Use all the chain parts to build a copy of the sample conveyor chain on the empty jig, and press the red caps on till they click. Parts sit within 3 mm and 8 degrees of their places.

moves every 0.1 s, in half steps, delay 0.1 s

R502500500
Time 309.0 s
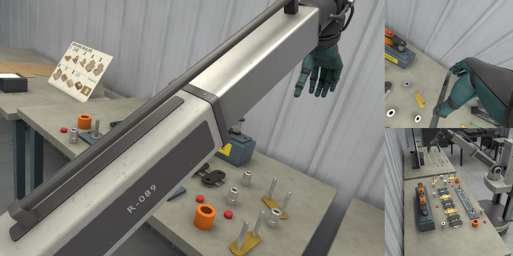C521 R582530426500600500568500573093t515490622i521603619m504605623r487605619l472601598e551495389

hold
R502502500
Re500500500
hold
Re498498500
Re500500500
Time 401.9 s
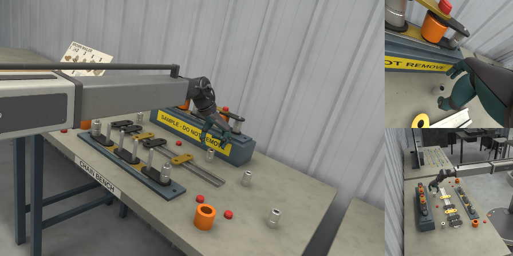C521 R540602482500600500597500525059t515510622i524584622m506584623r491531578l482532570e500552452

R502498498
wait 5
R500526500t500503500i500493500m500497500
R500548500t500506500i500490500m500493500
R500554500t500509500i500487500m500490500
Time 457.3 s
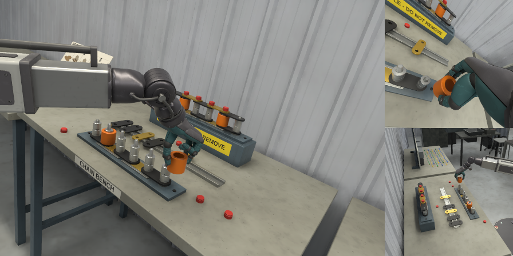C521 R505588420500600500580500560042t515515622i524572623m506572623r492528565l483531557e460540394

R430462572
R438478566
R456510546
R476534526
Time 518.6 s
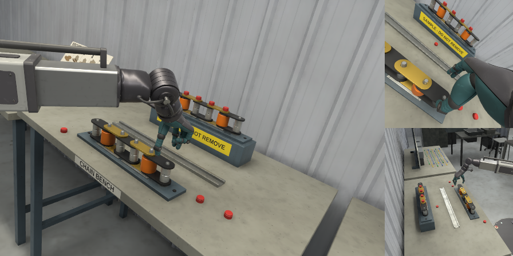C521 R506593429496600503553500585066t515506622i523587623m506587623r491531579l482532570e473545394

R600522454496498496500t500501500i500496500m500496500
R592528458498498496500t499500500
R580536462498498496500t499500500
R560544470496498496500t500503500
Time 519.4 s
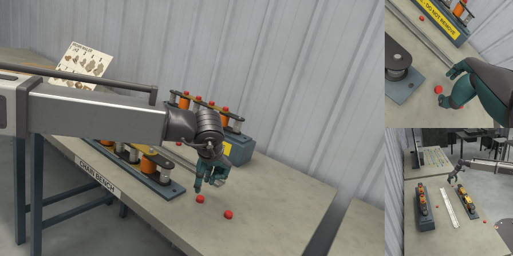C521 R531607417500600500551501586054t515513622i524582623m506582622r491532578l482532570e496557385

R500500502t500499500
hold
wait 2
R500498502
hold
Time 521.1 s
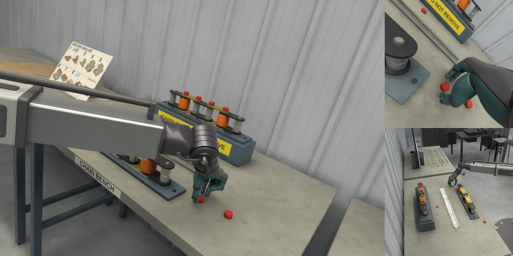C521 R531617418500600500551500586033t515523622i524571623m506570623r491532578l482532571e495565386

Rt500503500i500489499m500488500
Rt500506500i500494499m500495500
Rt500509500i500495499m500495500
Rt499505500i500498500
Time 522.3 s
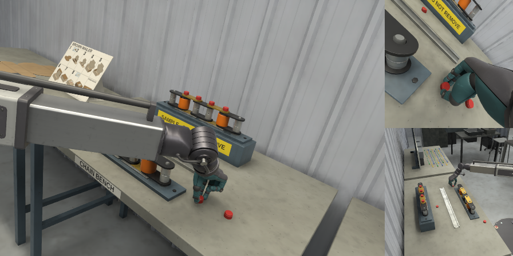C521 R531617417500600500551500586016t516529622i523560622m506560623r492530573l484530564e495565386

R494442504r500499496l501500497
R474422512t501514496r500499496l500500497
R454418524t501515495r500499496
R430430534t501516495i499494499r500499496l500500498
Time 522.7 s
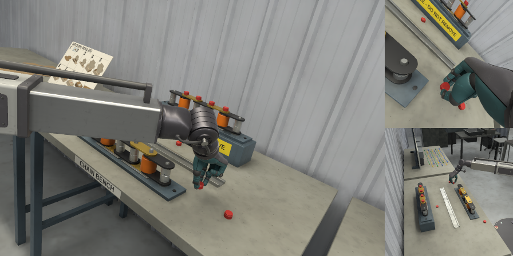C521 R525602420500600500551500586016t515529622i523560622m506559623r492529569l483530560e490552388

R412446542t501517494i499493498m500491496r500500496l500501498
R404456546t501518494r500500496
R404462548
R410468546t501517494r500500497l501501500
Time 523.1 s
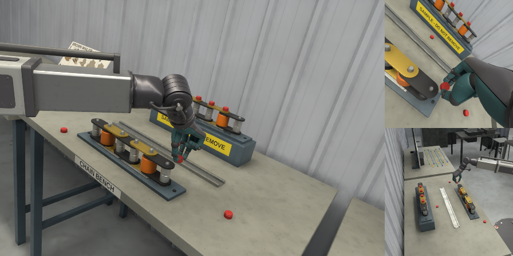C521 R505591429500600499551500586016t515529622i523560622m507559623r492528565l483531557e471543395

R420474540
R434486532
R448496526
R470500516
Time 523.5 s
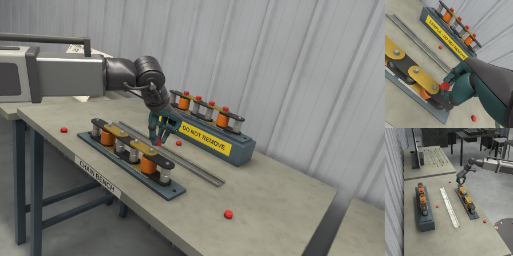C521 R490587437500600499551500586016t515529622i523560622m507559623r492528564l483531557e456540400

hold
hold
hold
hold
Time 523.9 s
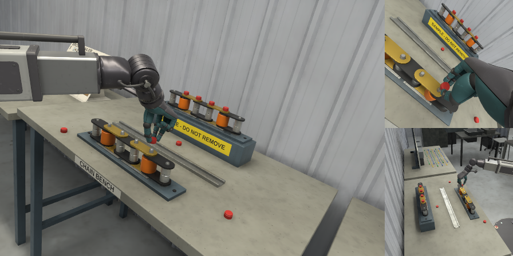C521 R489587437500600500551500586016t515529622i523560622m507559623r492528564l483531557e455540401

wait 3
R504516502
R506528502
R504526500
R502518500
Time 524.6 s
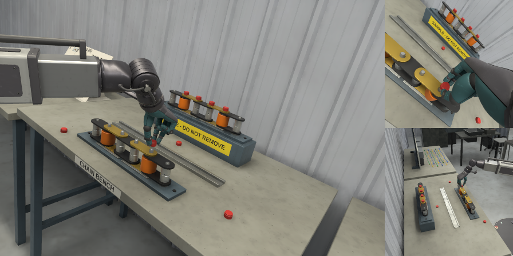C521 R489591437500600500551500586016t515529622i523560622m507559623r492528564l483531557e456544401

R500514500
R500514502
R502514502
R502516500
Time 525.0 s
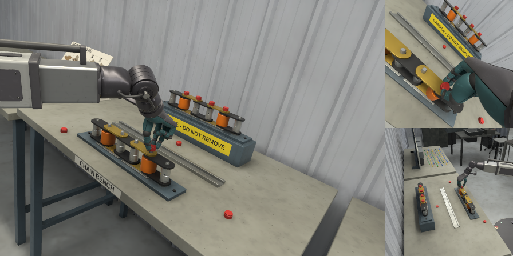C521 R489594437500600500551500586016t515529622i523560622m507559623r492528564l483531557e456547401

R502516500
R500516500
R500516502
R502514502
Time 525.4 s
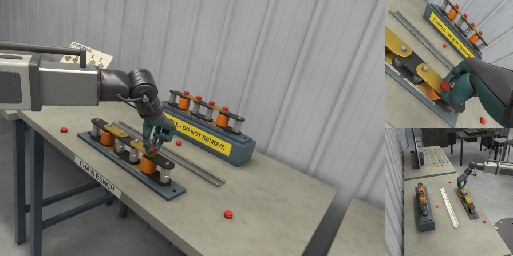C521 R489596437500600500551500586016t515529622i523560622m507559623r492528564l483531557e456548401

hold
hold
R502504500t501509497i500497499m500496498r500500499
R502490502t500501500i500501500m500501500r500500499l500500499
R502464504500508500500t500499500r499500500l499500500
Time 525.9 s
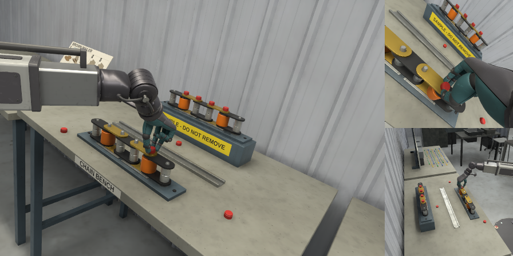C521 R489595437500600499551500586018t515528622i524561622m507560623r492528564l483531556e456547401

R504438514502518500500m500501500r499500500l500500501
R512442544500524500500t500498500i500503500m500503500r500500502l500500502
R524464576500528500500t500495500i500507500m500510500r500501507l501499506
R530500596500530500500t500492500i500511500m500513500r500501506l500500510
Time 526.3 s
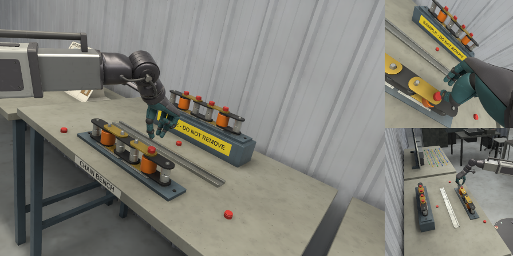C521 R492584446500600500565500576022t515526622i523563622m507563622r492529567l483531558e455538410

R530526602500530500500t500490500i500513501m500514500l500500506
R530540604500528500500t500489500i500513500m500513500r499502505l500501503
R530542604500530498500t500490500i500512500m500511500r499502505l500501502
R530542602500530498500t500494500
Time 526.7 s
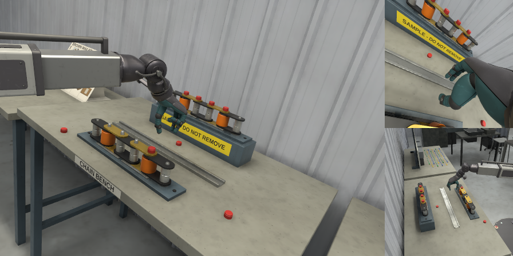C521 R498591468499600500580501560051t515514622i523579623m507580623r491531574l482531565e459543434

R530542602502530498500t500498500r500501503l500501502
R530540600502528498500r500500502l500501505
R528542598500528498500l500501505
R528538592500528498500
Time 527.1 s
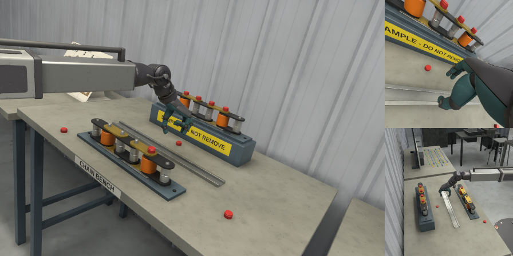C521 R504600490499600500591500541056t515512622i523583623m507583623r491531578l482532569e463551458

R524534582500524500500
R522530570500520500500
R518524556500516498500
R510514532500510498500
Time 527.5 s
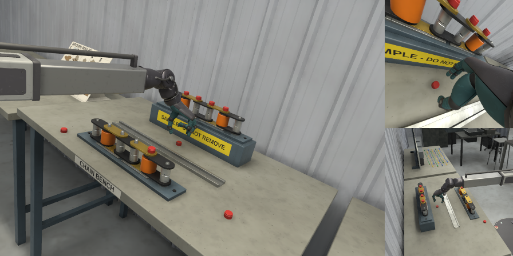C521 R509606506500600500597501526056t515512622i523583623m507583623r491531578l482532570e467556476

hold
R500500498502500500500
hold
hold
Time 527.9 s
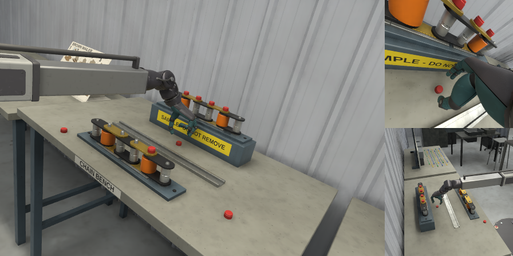C521 R509607507500600500597500525056t515512622i523583622m507583623r491531578l482532570e467557478

R502500500
hold
hold
R502500498
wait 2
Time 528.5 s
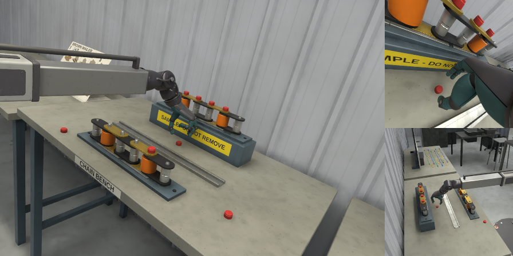C521 R510607507500600500597500525056t515512622i523583622m507583623r491531578l482532570e467557477

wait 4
R502520500t500503500i500495500m500497500
R502542500t500506500i500491500m500493500
R502548500t500509500i500488500m500490500
R500540500t500510500i500488500m500489500
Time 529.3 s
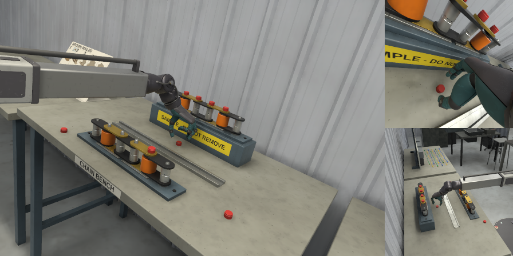C521 R510613507500600500597500525047t515516622i523577623m507579623r491531578l482532570e467563478

R500522498i500490500m500489500
Rt500505500i500491500m500489500
Rt500504500i500491499m500489500
Rt500506500i500497500m500495500
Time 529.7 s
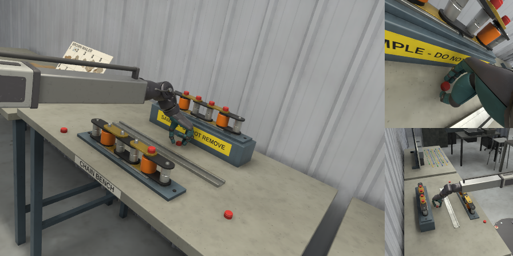C521 R510617507500600500597500525026t515524622i523564623m507565623r491531578l482532570e467565477

Rt500509500i500498500m500495500
Rt500505500i500499500
Rt500498500m499500500
Rt500505498i499500500m499497499
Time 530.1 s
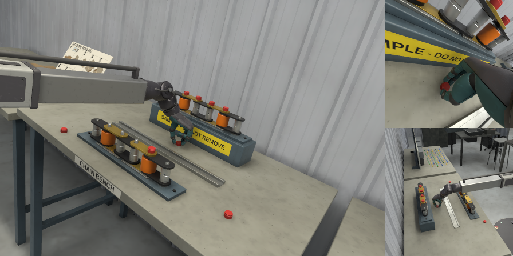C521 R510617507500600500597500525019t515528623i524562623m507562624r491531578l482532570e467565477

Rt501513495i499497499m499494497r500499496l501500498
Rt502521493i499494499m500491496l501499496
Ri499492498m500490496r500499496l502499496
Rr500499496l502499496
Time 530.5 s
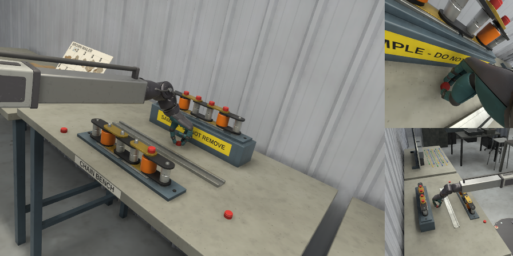C521 R510617507500600500597500525016t516530621i523562623m506561623r491531576l482532568e467565477

R498498498t500517495r500499496l501500496
R486482486500496500500r500499496l501499496
R470462470500490500500r500499496l501499496
R452454448500486500500t501517494r500499496l501500496
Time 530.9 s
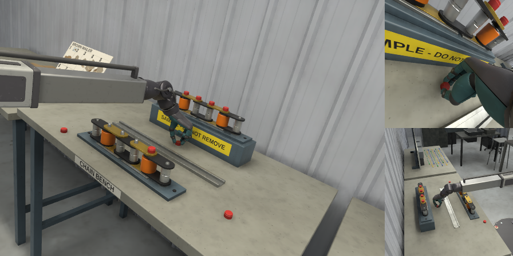C521 R507614505500600500596500527015t515531622i523561623m506561623r491530572l484531562e464562473

R436454434500484500500
R428456424500484500500m499490495r500499496
R426458422500482502500r500500496l500500498
R424458422498482502500
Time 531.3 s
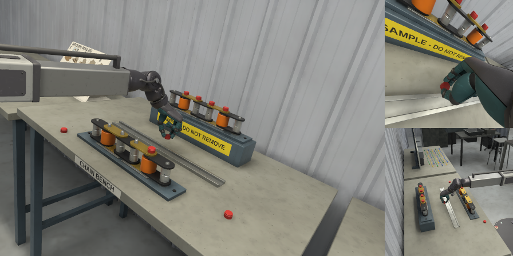C521 R493604491501600501592499538015t515531622i523561623m506561623r492528568l484531558e450554455

R424458422498482502500r500500496
R424458422500482502500
R426460422500484502500
R432462428498484502500
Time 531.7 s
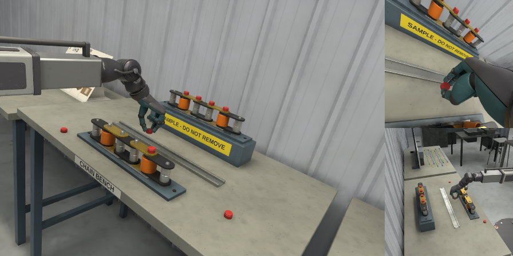C521 R477595474501600501586499550015t515531622i523561622m506560623r492528566l484531556e435546436

R438466436498486502500
R448470446500488502500
R458478456500490502500
R478488474498494502500
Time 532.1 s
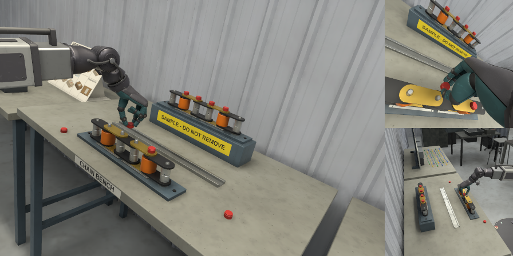C521 R463588461501600501581499558015t515531622i523561622m506560623r492528565l484531556e424541422

R494496492
hold
hold
hold
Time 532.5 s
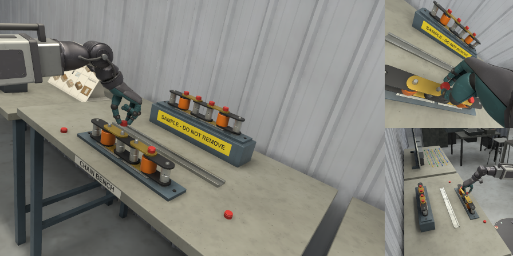C521 R461587459500600500580500560015t515531622i523561622m506560623r492528565l484531556e424541422

hold
hold
R502514500
R500526502
R500526502
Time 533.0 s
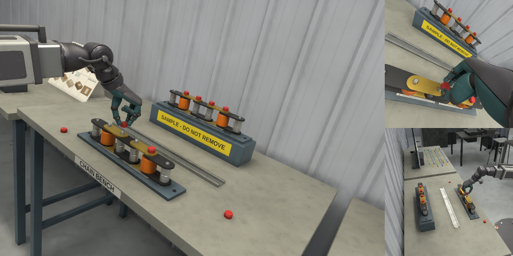C521 R461590459500600500580500560015t515531622i523561622m506560623r492528565l484531556e424543422

R502518500t500517494m500491496r500501497
R502514500
R502514500
R502516500
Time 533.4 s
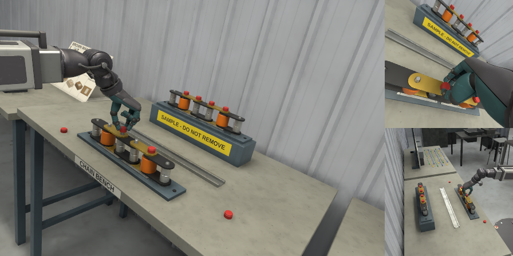C521 R461593459500600500580500560015t515531622i523561622m506561623r492529564l484531556e424546422

R502516500
R502516500
R502516500
R502514500500500500500
